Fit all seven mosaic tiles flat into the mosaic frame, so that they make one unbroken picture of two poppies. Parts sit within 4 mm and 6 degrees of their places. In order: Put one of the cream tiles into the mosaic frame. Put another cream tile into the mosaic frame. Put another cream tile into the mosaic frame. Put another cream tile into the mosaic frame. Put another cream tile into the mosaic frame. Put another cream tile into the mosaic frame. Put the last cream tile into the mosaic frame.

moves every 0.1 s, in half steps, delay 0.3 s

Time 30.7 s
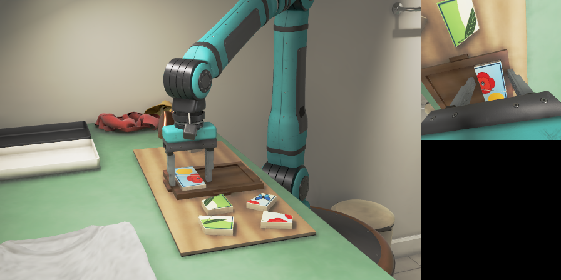C518 R487608510500600500404500471072

R517452473
R526450457
R534458439
R542472429
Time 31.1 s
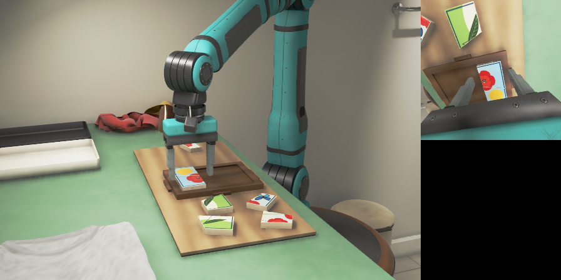C518 R488602508500600500404500471075

R547492425500498500500
R548512426
R542532434
R535548446
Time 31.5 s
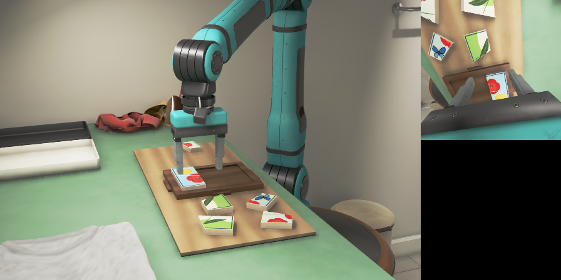C518 R494597496500600500404500471075

R522554464
R515550481
R507538492
R504526497
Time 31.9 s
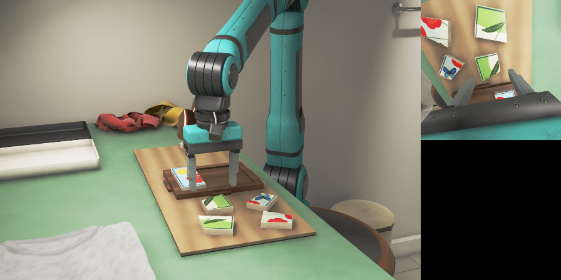C518 R501604486500600501404500470075

hold
R502504501500498500500
hold
hold
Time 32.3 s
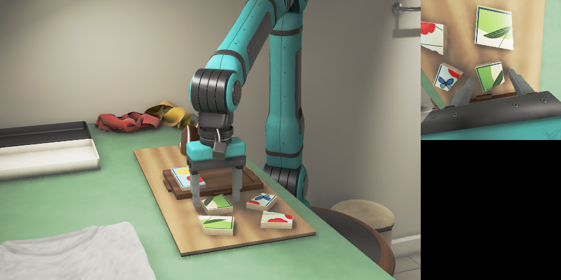C518 R501610485500600500404500470075

R502498501
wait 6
R502498501500500500494
hold
R502498501500500500494
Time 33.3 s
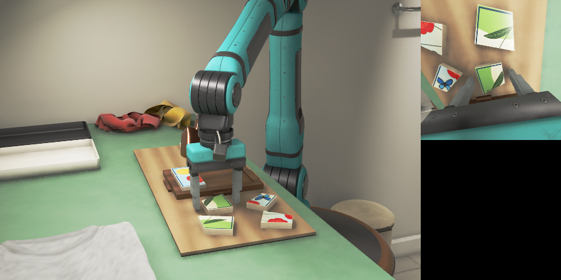C518 R501610485500600500405500470075

hold
R502496501500500500494
hold
R502498501500500500494
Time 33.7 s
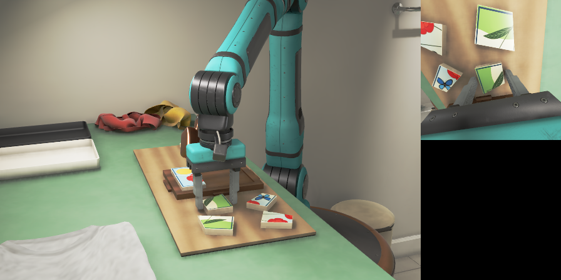C518 R501610485500600500405501470063

hold
R503498504499500502494
hold
hold
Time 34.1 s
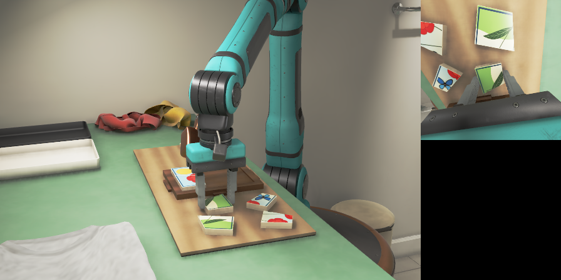C518 R501610485501600501405501470053

hold
R502494501
R502490501
R502484501
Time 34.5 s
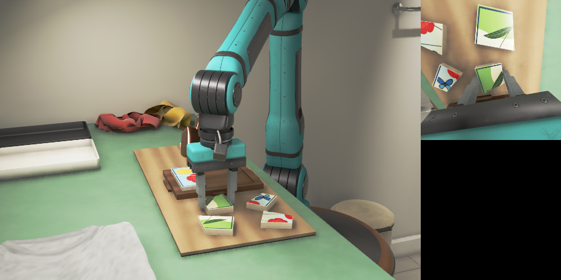C518 R501610485500600500405500470052

R504476505
R506470510
R507464516
R510462526
R514464536500502500500
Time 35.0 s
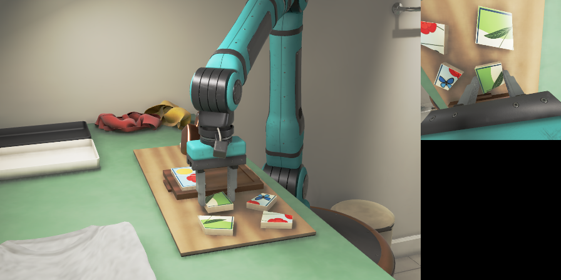C518 R501608485500600500405500470052

R519468547
R521472553
R522476558
R523482561
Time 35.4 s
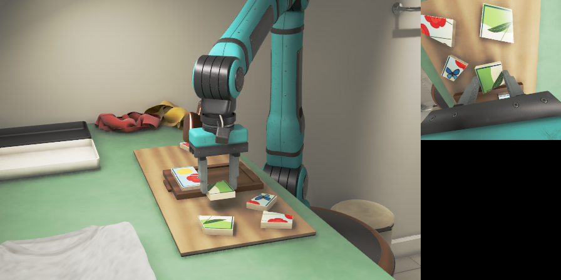C518 R503602490500600500405500470052

R525488562
R526494560
R526500560
R527506559
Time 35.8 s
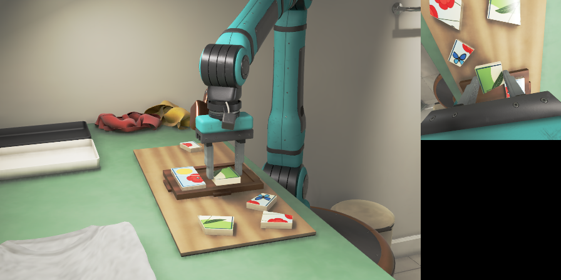C518 R507599499500600500404500470052

R524514555
R522522551
R518526542
R514528533
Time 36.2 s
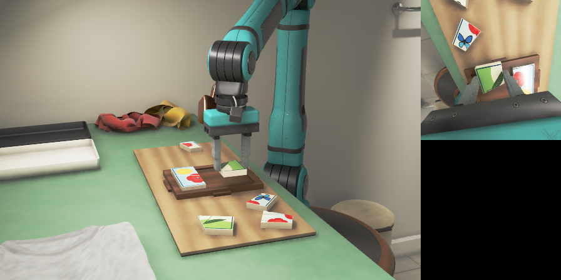C518 R511599510500600500404500470052

R508526523
R506522515
R503518506
R503512502
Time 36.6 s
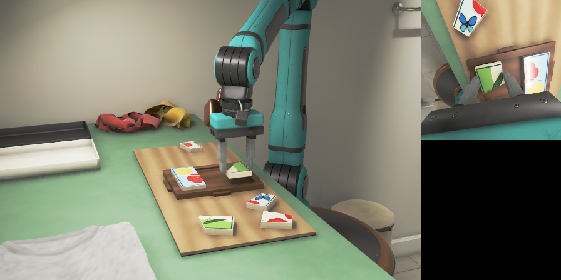C518 R513604516500600500404500470052

hold
R502500501
hold
hold
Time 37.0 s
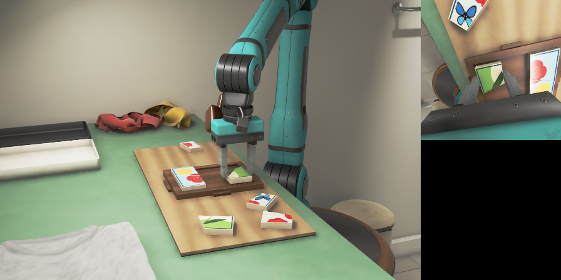C518 R514607517500600500404500470052

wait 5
R504498500500502500500
R505500498
R508500498
hold
R505500498
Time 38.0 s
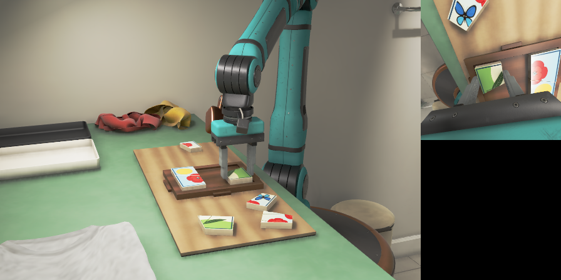C518 R514608517500600500404500471052

hold
hold
hold
hold
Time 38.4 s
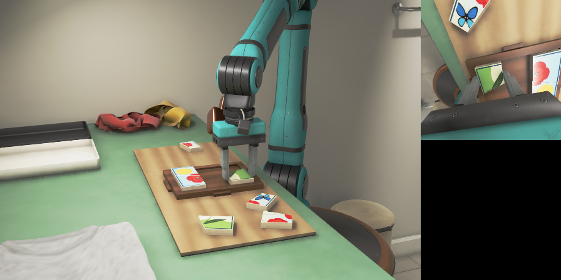C518 R515608517500600500404500471052

hold
hold
hold
hold
R503498502
R503498502500500500520
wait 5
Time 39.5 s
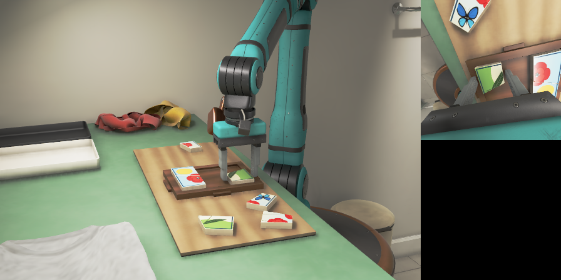C518 R515608517500600500404500471072

R502492501500496500500
R503484499500492500500
R500474491500486500500
R497466480500480500503
R491462463500472500500
R488460448500464500500
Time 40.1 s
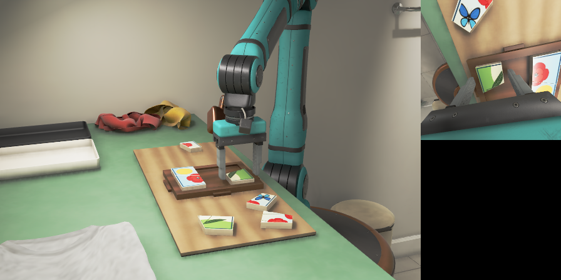C518 R515606516500600500405500468072

R486462430500458500500
R483468420500454500500
R481476411497452501500
R478484408497452501500
